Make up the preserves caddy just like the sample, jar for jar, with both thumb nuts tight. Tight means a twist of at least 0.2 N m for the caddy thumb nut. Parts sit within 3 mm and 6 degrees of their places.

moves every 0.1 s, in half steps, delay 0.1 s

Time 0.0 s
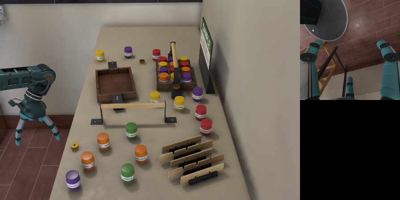C537 R390713483500600500574500567148t500416653i573542653m427542653e358628454

hold
R498502502504492502500t500506500i495497500m505497500
R494504505508478505500t500512500i490494500m510494500
R489504507511464507500t500511500i490494500m510494500
R485502509515452509500t500509500i491495500m509495500
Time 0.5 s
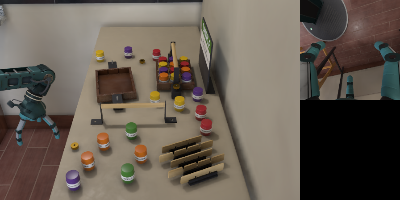C537 R389713484498600504567499574134t500425653i565538653m435538653e357629454

R487498511517444512500t500506500i491495500m509495500
R489494511517442512500t500505500i491495500m509495500
R493488513517442510500t500505500i491495500m509495500
R495484514515442507500t500507500i491495500m509495500
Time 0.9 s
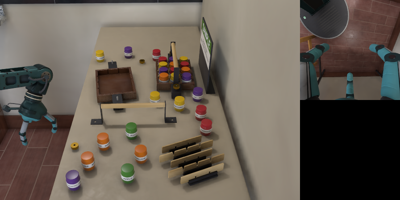C537 R386712486486598513532492594112t500433653i555532653m445532653e356629454

R499478512516442505500t500508500i491495500m509495500
R503474512516440503500t500508500i490494500m510494500
R507468513514440501500t500508500i490494500m510494500
R511460513512440499500t500508500i490494500m510494500
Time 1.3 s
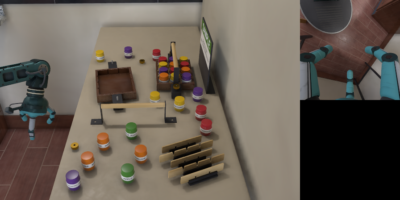C537 R385707489476596516489481598090t500442653i544525653m456525653e354629452

R517454512510440497500t500508500i490494500m510494500
R525448512508440495500t500508500i489494500m511494500
R529440513507440491500t500511500i489494500m511494500
R531432511507440487500t500512500i489493500m511493500
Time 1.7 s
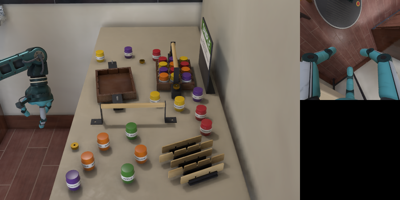C537 R390697492472595511448476582064t500452653i532518653m468518653e353630452

R536422505506440482500t500513500i489493500m511493500
R540410499502440478500t500513499i490494499m510494499
R540400497500444474500t500513499i494497499m506497499
R538396497498448472500t500513500i496498500m504498500
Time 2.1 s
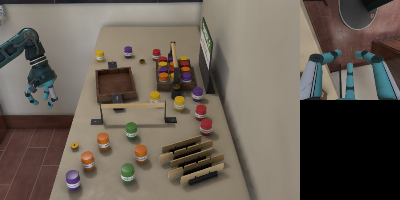C537 R398679493483598503415484551035t500468653i520511653m480511653e351630450

R530410497498460474500t500504500i498499500m502499500
R520436496500474482500t500507497i487492494m513492494
R510464495499486490500t500503500i499500500m501500500
R504486496t500506498i494497497m506497497
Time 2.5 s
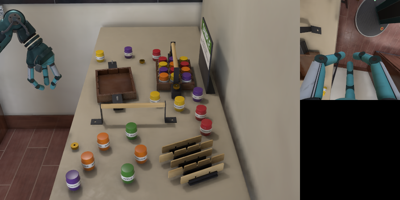C537 R404662492499600501404499527017t500478651i512507650m488507650e349630449

Rt500513495i487493492m513493492
Rt500501501i504502502m496502502
hold
B504500502
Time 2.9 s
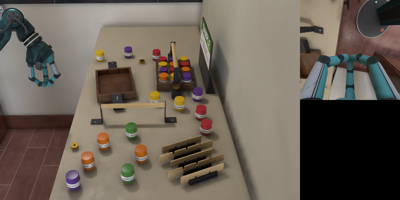C537 R405661491500600500403500526007t500485650i509505649m491505649e349630449

Rt500497501 B514500506
B529500511
B542501516
B552501521
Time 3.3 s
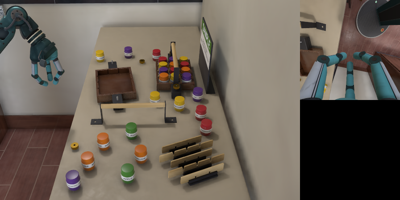C537 R408661497500600501403500524021t500481652i516509653m484509653e353630453

R507504511 B559501523
B562501524
R498500500 B561501524
B556501523
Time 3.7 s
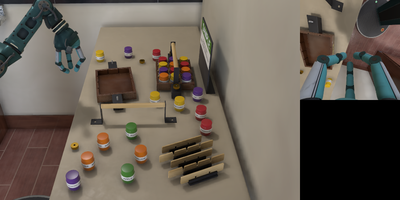C537 R422662522500600500401500517021t500481652i516509653m484509653e369630472

B548501519
B536501515
B523500508
hold
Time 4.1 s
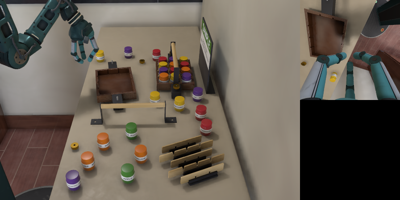C537 R431662540499600500401499512021t500481652i516509653m484509653e382630488

B503500495
B503500487
B506500478
R506502503 B510500469
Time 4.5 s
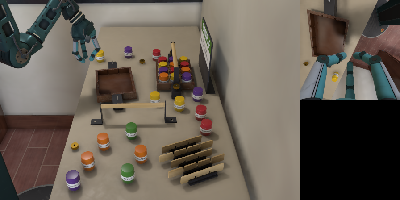C537 R433661539500600500401500514021t500481652i516509653m484509653e384630491

B513500461
B516500453
B518499445
B520499439
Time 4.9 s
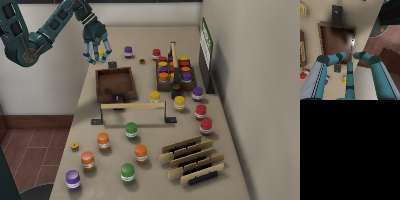C537 R446662535500600500403500526021t500481652i516509653m484509653e390630492

B522499434
R502500500 B524499429
B525498423
B526498420
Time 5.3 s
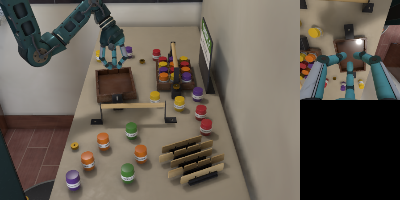C537 R465661524500600500411500545021t500481652i516509653m484509653e401630493

B528498418
B528498417
R500500498 B528498415
B528498416
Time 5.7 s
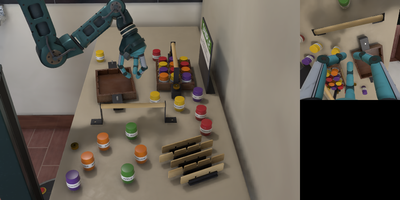C537 R485661506500600500424500565021t500481652i516509653m484509653e415630492

B528498417
B527498418
B525498422
B525498426
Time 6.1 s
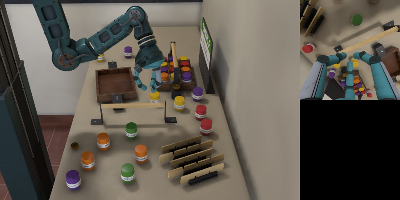C537 R499661484500600500442500582021t500481652i516509653m484509653e428630487

B523498431
B521498437
B519498443
B517499451
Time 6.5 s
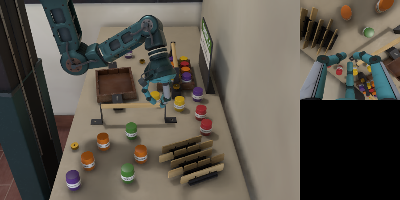C537 R507661463500600500460500592021t500481652i516509653m484509653e438630481

B515499458
B512499465
B509499473
B506499483
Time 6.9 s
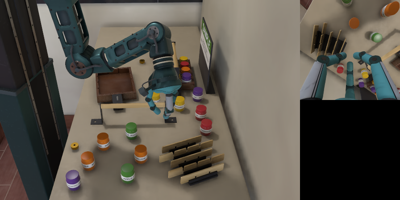C537 R510662450500600500471500596021t500481652i516509653m484509653e444630475

R500498504 B503499491
hold
hold
R498500500
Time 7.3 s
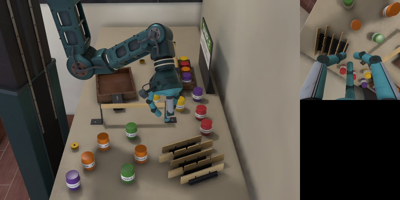C537 R510661448500600500473500596021t500481652i516509653m484509653e446630474

hold
hold
hold
hold
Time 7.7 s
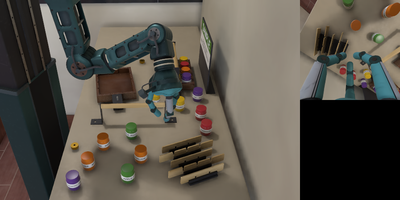C537 R510661448500600500473500596021t500481652i516509653m484509653e445630474

R521500492500494500500 B500500500
R542504482500488500500
R561520473500484500500
R567540468500482500500
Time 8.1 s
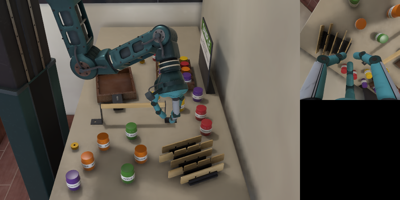C537 R515662446500600500468500595021t500481652i516509653m484509653e449630473

R552562474500486500500
R527576486500492498500
R508570497
R502552500
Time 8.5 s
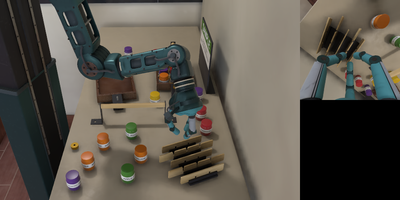C537 R525676441499600501460499592021t500481652i516509653m484509653e455628471

R500534500
R502522500
R502514500
hold
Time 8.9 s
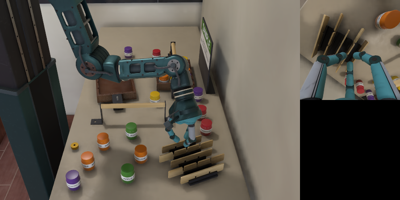C537 R525682441500600501460499592021t500481652i516509653m484509653e454629471

R500502500
hold
hold
R511502507
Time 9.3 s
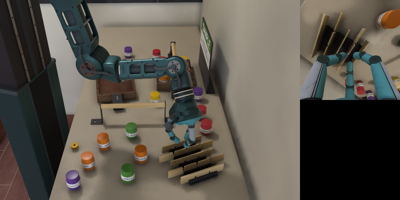C537 R525683441500600501460499592021t500481652i516509653m484509653e454629471

R523506514
R519516512
R508524505
R500534502
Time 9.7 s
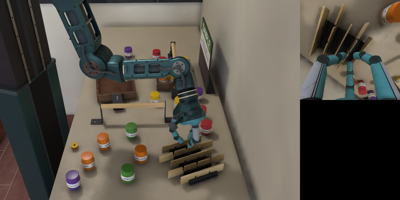C537 R529685443500600501460499592021t500481652i516509653m484509653e457628471

R498540502
R500536500
R500524500
hold
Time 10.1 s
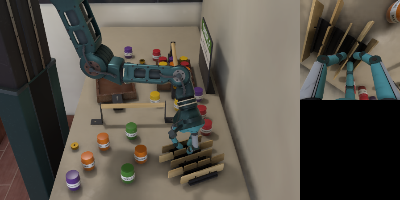C537 R528693443500600501460499592021t500481652i516509653m484509653e457628471

hold
R500500500
hold
Rt500502500i497498500m503498500
Rt500504500i495497500m505497500
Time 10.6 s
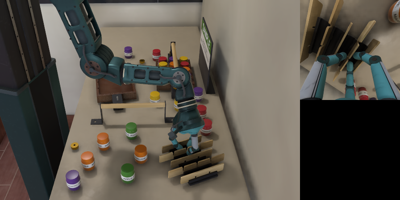C537 R528694443500600501460499592021t500481652i516509653m484509653e457628471

Rt500504500
Rt500504501i495497500m505497500
Rt500504501i495497500m505497500
Rt500505500i495497500m505497500
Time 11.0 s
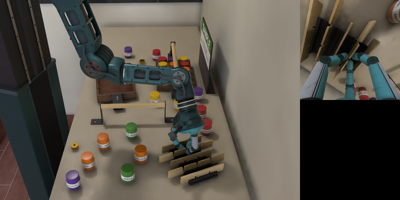C537 R529694443500600501460499592011t500485652i512507653m488507653e457628471

Rt500506499i495497499m505497499
Rt500503499i498499499m502499499
Rt500514493i485491490m515491490
Rt500525485i472484477m528484477
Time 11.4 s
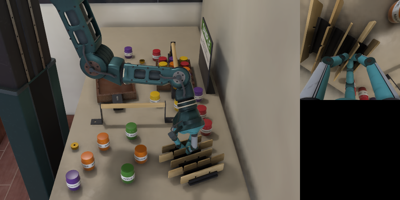C537 R529693443500600501460500592004t500487654i508505653m492505653e457628471

Rt500532477i465480466m534480466
hold
R500498502m533481467
R500492502
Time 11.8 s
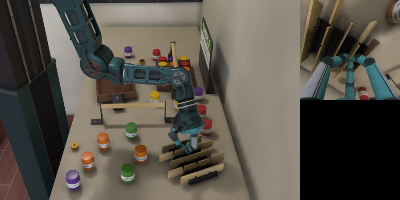C537 R528694443500600501460500592000t500489652i505503651m495503651e457628471

R500484502t500530479
R498466502
R496448506
R484430521500492500500
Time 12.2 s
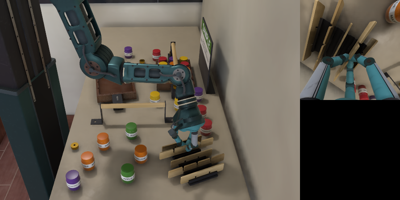C537 R528690444500600501460500592000t500489652i505503651m495503651e456628472

R471422540500484500500
R453432560500476502500
R439448577500470502500
R432468587500468500500
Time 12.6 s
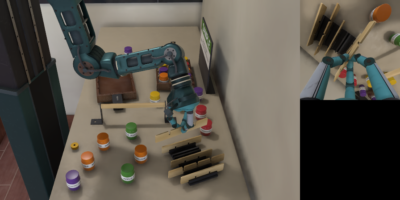C537 R522675451500600500451500587000t500489652i505503651m495503651e449630474

R430484590500466500500
R430494592502464502500
R430500590502464502500
R430502588502464502500
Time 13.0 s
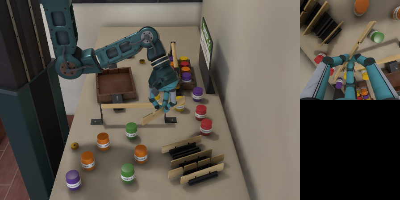C537 R508670470500600499431501572000t500489652i505503651m495503651e432631475

R430502590502464500500
R430500590502464500500
R430498590502464502500
R430498592502464502500
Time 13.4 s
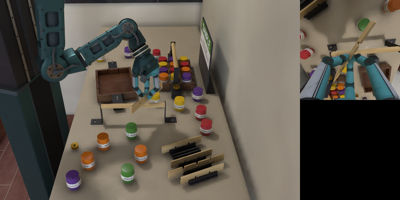C537 R493670489501600499414501552000t500489652i505503651m495503651e421629468

R432500595502466502500
R430502596502466502500
R428504596502464502500
R428506596502464502500
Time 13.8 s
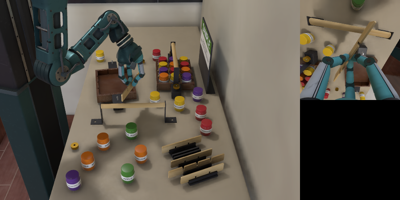C537 R478670508500600499404501528000t500489652i505503651m495503651e426629461

R428508596502464502500
R428512594502466502500
R432518591502466502500
R439528581502468502500
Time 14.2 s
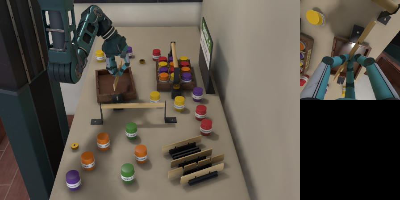C537 R462671528501600499400501502000t500489652i505503651m495503651e434630466

R448536568502472502500
R464542545502482502500
R484540523502492500500
R495532508
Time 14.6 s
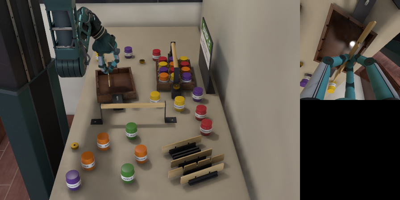C537 R451678542500600499401500483000t500489652i505503651m495503651e435631474

R500522502
R500512500
R500506500
hold
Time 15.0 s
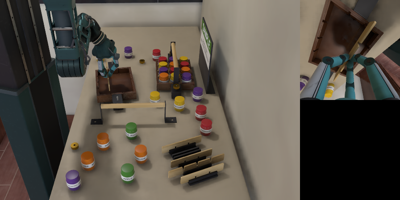C537 R450683543500600500402500482000t500489652i505503651m495503651e435631474

hold
R500500500
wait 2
R502502502498500500500
R505504506496502500500
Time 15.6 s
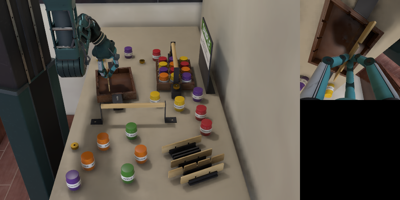C537 R450684543500600500402500482000t500489652i505503651m495503651e435631474

R505506508494502499500
R504508504
R500508500
R496506500500496500500
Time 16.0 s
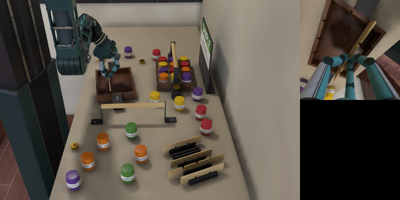C537 R451685544500600497401500483000t500489652i505503651m495503651e435631477

R494502499500494500500
R494502499500494500500
R496502500500496500500m533481468
R502504502502500500500
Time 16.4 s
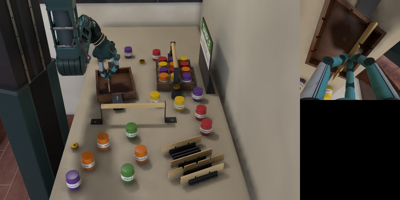C537 R450686544501600497402500479000t500489652i505503651m495503651e435631476

R506506503
R506506501504502500500
R502504500506502501500
R498504500504504500500
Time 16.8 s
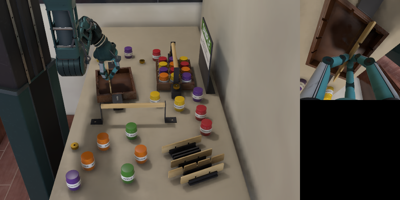C537 R451687544500600499402500481000t500489652i505503651m495503651e435631476

R494504499502506500500
R494502499
R496502500502504502500
R498504500502500502500
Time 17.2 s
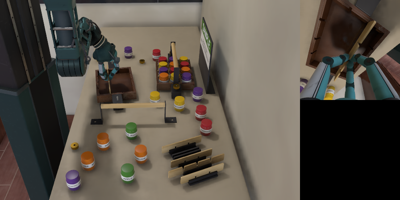C537 R451688544500600501401501484000t500489652i505503651m495503651e435631475

R500504500504496500500
R500502500504496500500
R500502500
hold
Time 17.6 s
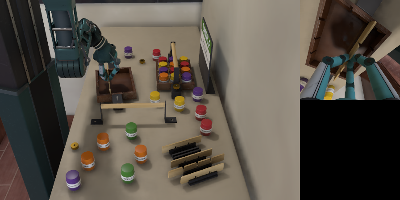C537 R451688544500600503402500482000t500489652i505503651m495503651e435631473

hold
hold
hold
R500504500498500500500
R500508500
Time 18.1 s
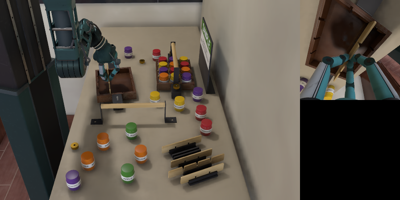C537 R451688544500600503402500482000t500489652i505503651m495503651e435631473

R500510500
R500510500
R500512500
R500512500
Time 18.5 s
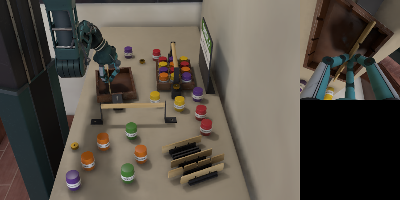C537 R451691544500600502402500482000t500489652i505503651m495503651e435631473

R500510500
R500510500
R500510500
hold
